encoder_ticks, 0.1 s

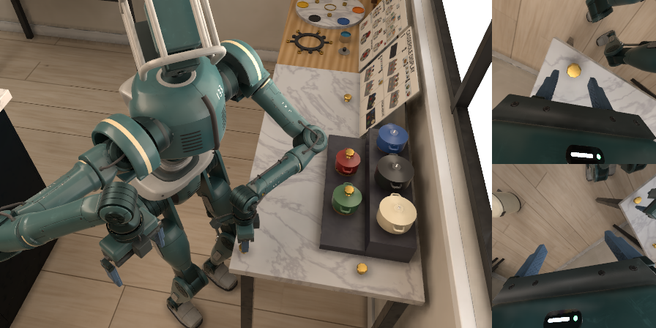R joints 44 93 -11 126 -67 115 -140, 275 -382 379, 0 0 -100, 0 100 0, 110. L joints 58 7 -91 104 59 -94 142, 298 -51 68, 0 1 -100, -72 70 0, 56. Torso joints 457. Base. Camera 737 -598 1216, -41 52 -75, 78 63 1
2547,3101,1928,3481,1281,3359,453,110,2713,2130,1017,3235,2714,983,3666,56,457,0,0,2048

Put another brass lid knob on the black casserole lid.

2547,3101,1927,3481,1281,3358,453,110,2702,2132,1013,3223,2705,997,3663,56,457,0,0,2048
